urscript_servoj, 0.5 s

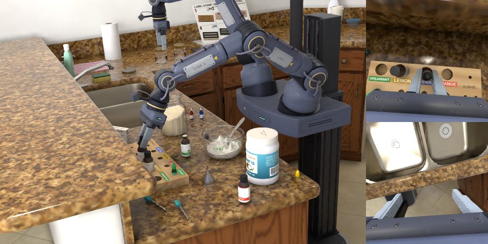R joints -7 21 -66 75 8 79 -46, 357 -550 239, 0 0 -100, -17 -99 0, 110. L joints -3 57 -2 54 -24 44 10, 738 205 99, 45 -1 -89, -2 -100 1, 21. Torso joints 584. Base. Camera 1156 1597 732, -35 -86 -37, -91 40 -7
servoj([-0.1208, 0.3696, -1.1600, 1.3101, 0.1391, 1.3797, -0.7972]) # right
rq_move(0) # right
servoj([-0.0467, 0.9891, -0.0277, 0.9424, -0.4234, 0.7711, 0.1744]) # left
rq_move(207) # left
set_torso([0.584])
set_base([0.000, 0.000, 0.0000])

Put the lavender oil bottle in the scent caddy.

servoj([-0.0401, 1.0367, -0.0187, 0.8574, -0.4120, 0.8443, 0.1513]) # left
rq_move(252) # left
set_base([0.000, 0.000, -0.0001])
